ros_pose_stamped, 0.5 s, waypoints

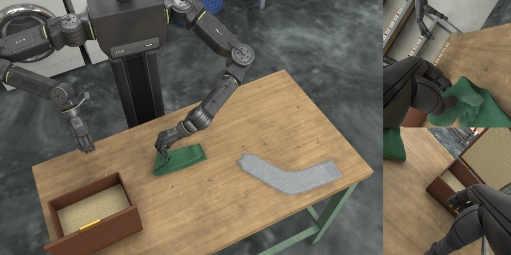R 391 -266 132, 5 1 -100, 98 21 5, 79, tips 12 -6 105, 18 85 105, 3 85 105, -11 86 102, -23 85 87. L 486 -2 85, 14 -32 -94, 18 94 -30, 4, tips 12 -32 103, 17 -48 105, 3 -48 105, -11 -44 102, -23 -45 92. Base. Camera 1287 -103 1309, -57 15 -81, 30 95 -3
right_pose: {position: {x: 0.3913, y: -0.2660, z: 0.1324}, orientation: {x: 0.628, y: 0.778, z: 0.019, w: 0.018}}
right_gripper: {position: 0.0786}
right_thumb: {thumb_x: 0.0121, thumb_y: -0.0061, thumb_z: 0.1045}
right_index: {index_x: 0.0178, index_y: 0.0852, index_z: 0.1054}
right_middle: {middle_x: 0.0033, middle_y: 0.0850, middle_z: 0.1053}
right_ring: {ring_x: -0.0108, ring_y: 0.0857, ring_z: 0.1023}
right_little: {little_x: -0.0234, little_y: 0.0847, little_z: 0.0875}
left_pose: {position: {x: 0.4864, y: -0.0016, z: 0.0847}, orientation: {x: 0.078, y: 0.981, z: -0.158, w: 0.083}}
left_gripper: {position: 0.0039}
left_thumb: {thumb_x: 0.0124, thumb_y: -0.0316, thumb_z: 0.1035}
left_index: {index_x: 0.0175, index_y: -0.0481, index_z: 0.1050}
left_middle: {middle_x: 0.0033, middle_y: -0.0480, middle_z: 0.1052}
left_ring: {ring_x: -0.0110, ring_y: -0.0437, ring_z: 0.1023}
left_little: {little_x: -0.0235, little_y: -0.0448, little_z: 0.0916}
base: {forward: 0.0000, left: 0.0000, turn_left: 0.000}

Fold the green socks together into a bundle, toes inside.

right_pose: {position: {x: 0.3918, y: -0.2664, z: 0.1328}, orientation: {x: 0.626, y: 0.779, z: 0.022, w: 0.017}}
right_gripper: {position: 0.0787}
right_thumb: {thumb_x: 0.0121, thumb_y: -0.0061, thumb_z: 0.1046}
right_index: {index_x: 0.0177, index_y: 0.0851, index_z: 0.1055}
right_middle: {middle_x: 0.0034, middle_y: 0.0857, middle_z: 0.1053}
right_ring: {ring_x: -0.0108, ring_y: 0.0859, ring_z: 0.1022}
right_little: {little_x: -0.0233, little_y: 0.0847, little_z: 0.0883}
left_pose: {position: {x: 0.4983, y: 0.0306, z: 0.0564}, orientation: {x: -0.031, y: 0.966, z: -0.253, w: 0.050}}
left_gripper: {position: 0.0000}
left_thumb: {thumb_x: 0.0143, thumb_y: -0.0435, thumb_z: 0.0992}
left_index: {index_x: 0.0168, index_y: -0.0404, index_z: 0.1020}
left_middle: {middle_x: 0.0035, middle_y: -0.0448, middle_z: 0.1038}
left_ring: {ring_x: -0.0107, ring_y: -0.0441, ring_z: 0.1017}
base: {forward: 0.0000, left: -0.0002, turn_left: 0.000}
